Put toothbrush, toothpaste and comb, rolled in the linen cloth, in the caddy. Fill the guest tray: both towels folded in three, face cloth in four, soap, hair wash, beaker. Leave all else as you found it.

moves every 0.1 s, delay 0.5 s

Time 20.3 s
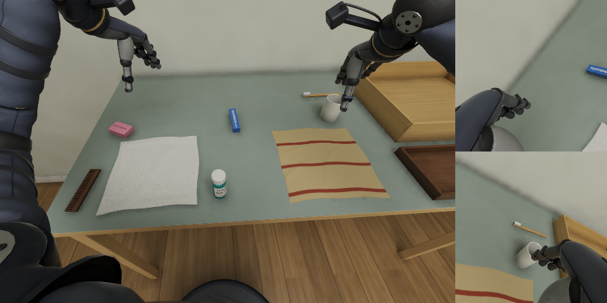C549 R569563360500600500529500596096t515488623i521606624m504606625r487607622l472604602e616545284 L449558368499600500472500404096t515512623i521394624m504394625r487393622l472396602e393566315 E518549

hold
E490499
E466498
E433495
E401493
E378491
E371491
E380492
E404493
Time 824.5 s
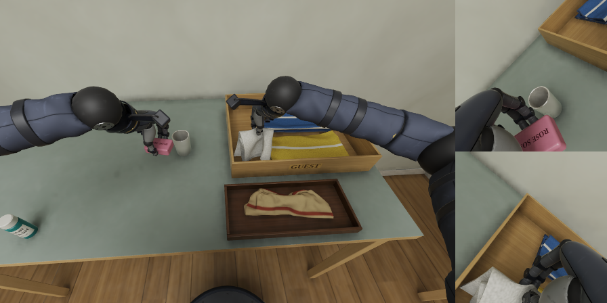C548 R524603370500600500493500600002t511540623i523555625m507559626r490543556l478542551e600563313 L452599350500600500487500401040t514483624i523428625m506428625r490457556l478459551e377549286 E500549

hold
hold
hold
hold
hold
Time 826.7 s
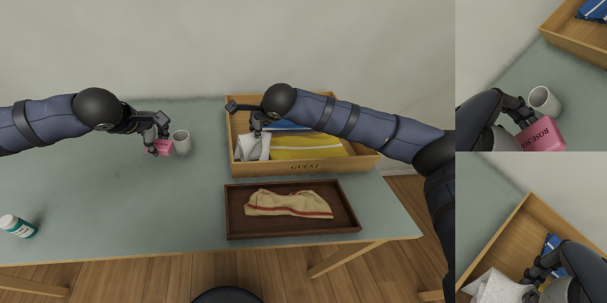C548 R523608372500600500493500600002t511540623i523555625m507559626r490543556l478542551e598566313 L452599350500600500487500401040t515483624i523428625m506428625r490457556l478459551e377550286 E500549

R500503516
R500505516
R499506515
R499506515
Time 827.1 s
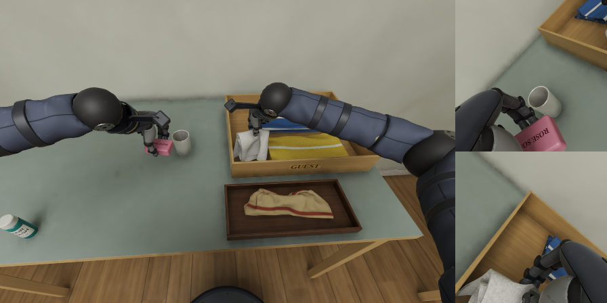C548 R522611379500600500493500600002t511540623i523555625m507559626r490543556l478542551e595566315 L452599350500600500487500401040t515483624i523428625m506428625r490457556l478459551e377550286 E500549

R499505515e491498504
R499505514
R499506514
R499507513
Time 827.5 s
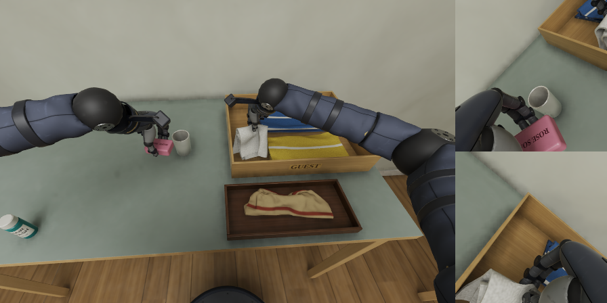C548 R522612386500600500492500600002t511540623i523555625m507559626r490543556l478542551e591567317 L452599350500600500487500401040t515483624i523428625m506428625r490457556l478459551e377550286 E500549

R499507514
R499507515
R499507514
R499508514
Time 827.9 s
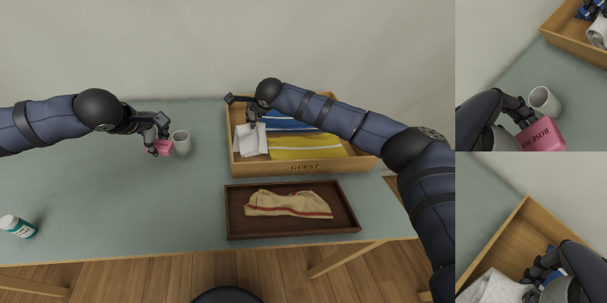C548 R521615393500600500493500600002t511540623i523555625m507559626r490543556l478542551e586568318 L452599350499600500487500401040t515483624i523428625m506428625r490457556l478459551e377550286 E500549

R499508513
R500509513
R500509513
R499509513500500501500
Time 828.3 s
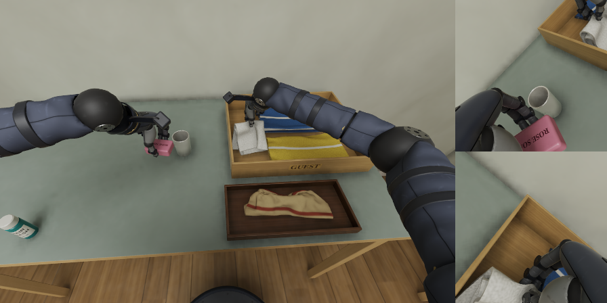C548 R521619399500600500493500600002t511540623i523555625m507559626r490543556l478542551e581569320 L452599350500600500487500401040t515483624i523428625m506428625r490457556l478459551e377550286 E500549

R499509513
R499509513
R499508513
R500508513
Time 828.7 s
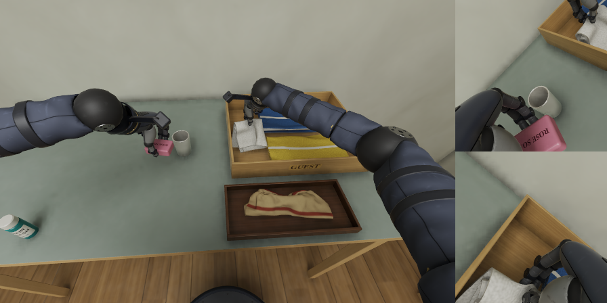C548 R521623405500600500493500600002t511540623i523555625m507559626r490543556l478542551e576570321 L452599350500600500487500401040t515483624i523428625m506428625r490457556l478459551e377550286 E500549

R500509514
R500509514
R499508514
R499506512
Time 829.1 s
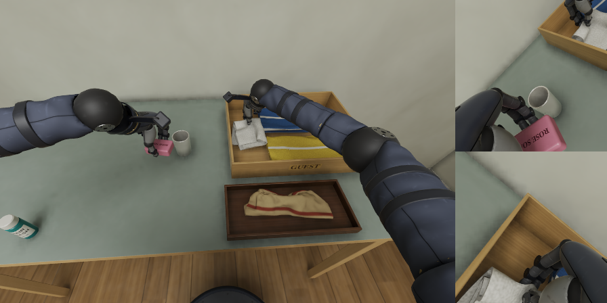C548 R520627411499600499493501600002t511540623i523555625m507559626r490543556l478542551e569571322 L452599350499600500487500401040t515483624i523428625m506428625r490457556l478459551e377550286 E500549

R499505509
R500504507
R500503504
hold
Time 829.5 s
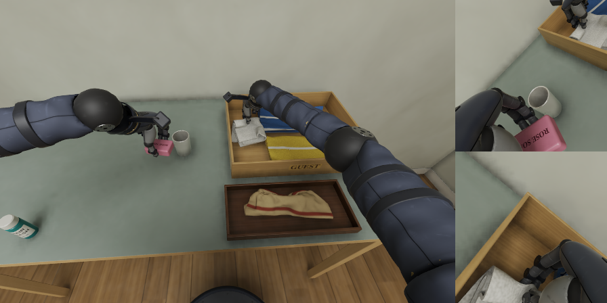C548 R520631416499600499492501600002t511540623i523555625m507559626r490543556l478542551e558571322 L452599350499600500487500401040t515483624i523428625m506428625r490457556l478459551e377550286 E500549

hold
hold
hold
R500499500501501499500
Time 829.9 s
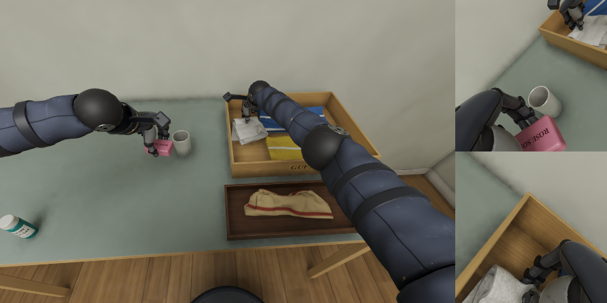C548 R519633420499600499492501600002t511540623i523555625m507559626r490543556l478542551e547570322 L452599350499600500487500401040t515483624i523428625m506428625r490457556l478459551e377550286 E500549

R500498501501502499500
R500498501502503500500
R499497500503504500500
R499498500504505500500
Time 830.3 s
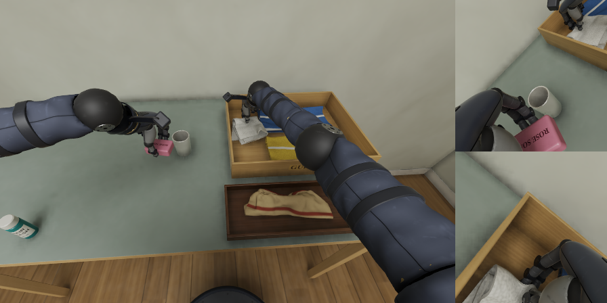C548 R519633420499600500493500600002t511540623i523555625m507559626r490543556l478542551e547570322 L452599350500600500487500401040t515483624i523428625m506428625r490457556l478459551e377550286 E500549

R498497501504505500500
R498498501504505500500
R497498501505505501500
R498499502505506500500
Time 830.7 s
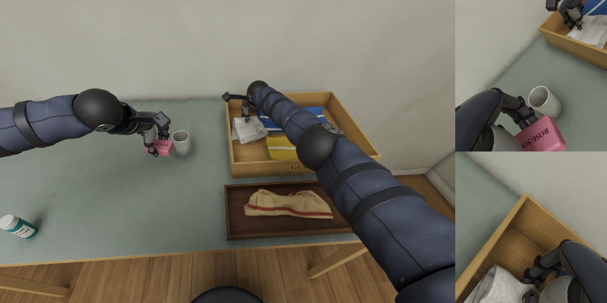C548 R519632421500600502496498600002t511540623i523555625m507559626r490543556l478542551e550571322 L452599350500600500487500401040t515483624i523428625m506428625r490457556l478459551e378550286 E500549

R499500503504505500500
R499500503503505500500
R499501502503505499500
R498502502503504499500
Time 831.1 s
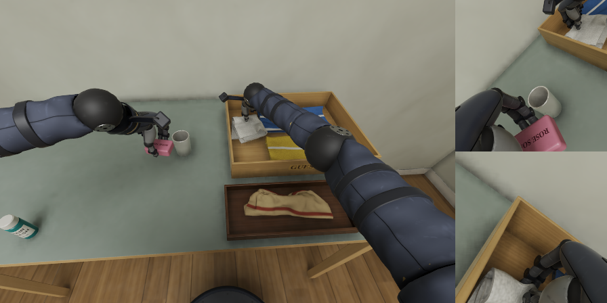C548 R518631421500600508504492600002t511540623i523555625m507559626r490543556l478542551e553572322 L452599350500600500487500401040t515483624i523428625m506428625r490457556l478459551e377550286 E500549

R499502502502503500500
R500502502502503500500
hold
hold
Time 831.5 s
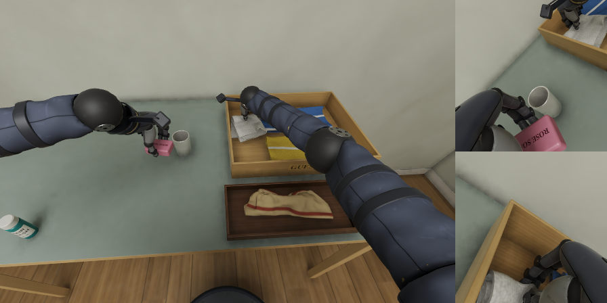C548 R518631423501599514512486598002t510541623i523555625m507559626r490543556l478542551e551572322 L452599350500600500487500401040t515483624i523428625m506428625r490457556l478459551e377550286 E500549

R500500500
hold
hold
hold
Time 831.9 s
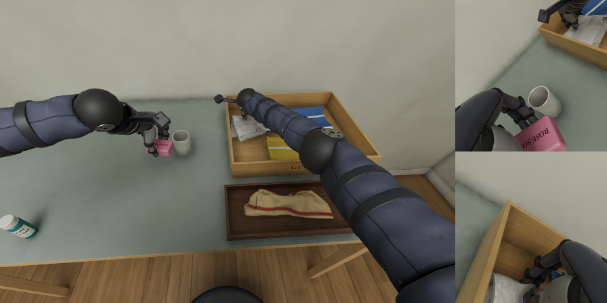C548 R517632424502599517516483597001t510541623i523555625m507559626r490543556l478542551e549572321 L452599350500600500487500401040t515483624i523428625m506428625r490457556l478459551e377550286 E500549

R500500500
R500501500t507518493i498491496m499487494r500499502l500499501
R500501500500499500500t506505499i500498499m499494497r500497504l501499502
R501501501t505495501i500503500m499499498r500498508l501498507
R501501501500499500500t505493501i500505500m499501498r500499507
R500500500500498500500t506492501i500505500m499501498
R500500500t504492501i500506500m500503499r500500502l500499502
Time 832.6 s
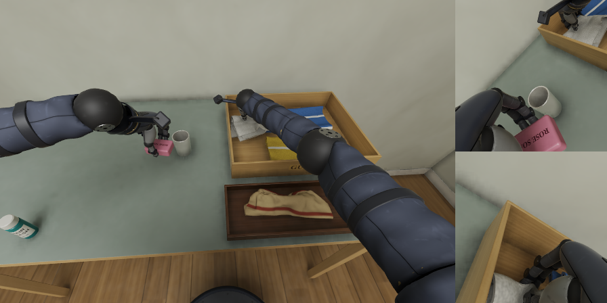C548 R517632424502599517516483597002t510541623i523555625m507559626r490542557l478542551e548572321 L452599350500600500487500401040t515483624i523428625m506428625r490457556l478459551e377550286 E500549

R500500501500499500500t503492501m500503500
R500500501500499500500t502492500i500504500m500505500r500500501l500500501
R500499501500498500500t501493500m500503500
R500499501t500493500i500503500m500504500
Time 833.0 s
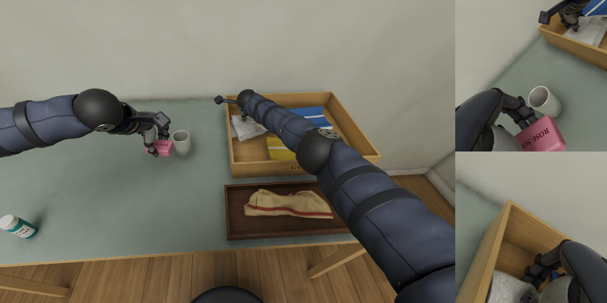C548 R517632424502599517514483598012t514534624i523560625m506561625r490540565l479540558e548573321 L452599350500600500487500401040t515483624i523428625m506428625r490457556l478459551e377550286 E500549

R500499501501499500500
R500499501t499494500i500503500m500503500
R501499501500499500500t499496500
R501497501499498500500i500503500m500502500
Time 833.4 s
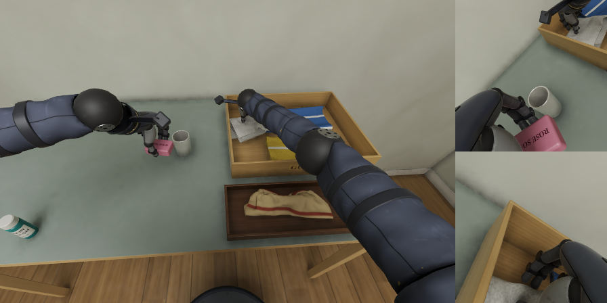C548 R517632424502599516512483598025t517526624i524565625m506566625r490540566l479539559e548572321 L452599350500600500487500401040t515483624i523428625m506428625r490457556l478459551e377550286 E500549

R500494500499498500500
R500491498499498500500t499499500m500502500
R501488497499498500500t499502500
R502486497499497501500i500501500e518492504
